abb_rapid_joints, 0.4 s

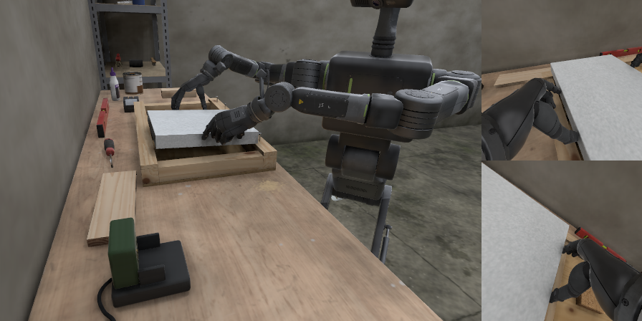R joints 105 138 -83 127 69 -71 39, 182 -610 113, 9 -2 -100, 66 -75 8, 95, tips 12 -8 123, 21 99 125, 4 106 125, -13 107 122, -28 104 102. L joints 91 -17 -87 67 82 -39 53, 377 -367 116, -37 -46 -80, -71 70 -8, 65, tips 17 8 123, 15 -99 126, 6 -44 74, -10 -40 67, -21 -39 60. Torso joints 260. Camera 1122 49 426, -82 -39 -41, -44 90 3
T_ROB_R: MoveAbsJ [105.3,137.8,-83.5,126.7,69.0,-71.4,38.8], vmax, fine, tool0;
T_ROB_R: g_MoveTo 95.1;
T_ROB_R: Set_thumb [12.4,-7.6,122.5];
T_ROB_R: Set_index [20.8,98.6,125.5];
T_ROB_R: Set_middle [4.0,106.3,125.3];
T_ROB_R: Set_ring [-12.5,106.7,121.6];
T_ROB_R: Set_little [-28.1,104.4,102.2];
T_ROB_L: MoveAbsJ [91.4,-17.2,-87.2,67.3,82.1,-38.7,52.8], vmax, fine, tool0;
T_ROB_L: g_MoveTo 64.5;
T_ROB_L: Set_thumb [17.1,8.3,122.8];
T_ROB_L: Set_index [15.3,-98.8,125.6];
T_ROB_L: Set_middle [6.1,-43.7,74.2];
T_ROB_L: Set_ring [-9.7,-39.7,66.6];
T_ROB_L: Set_little [-21.4,-38.9,59.9];
Set_torso [259.8];

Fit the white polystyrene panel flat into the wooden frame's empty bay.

T_ROB_R: MoveAbsJ [105.9,139.3,-87.2,128.4,65.6,-68.8,40.9], vmax, fine, tool0;
T_ROB_R: g_MoveTo 95.7;
T_ROB_R: Set_thumb [17.9,-8.6,122.5];
T_ROB_R: Set_index [22.5,98.0,125.6];
T_ROB_L: MoveAbsJ [89.4,-17.6,-88.5,66.4,82.8,-36.7,50.0], vmax, fine, tool0;
T_ROB_L: g_MoveTo 63.6;
T_ROB_L: Set_thumb [17.8,8.0,122.8];
T_ROB_L: Set_index [18.4,-97.5,126.3];
T_ROB_L: Set_middle [6.0,-43.7,74.1];
T_ROB_L: Set_little [-21.4,-39.5,60.1];
Set_torso [261.2];
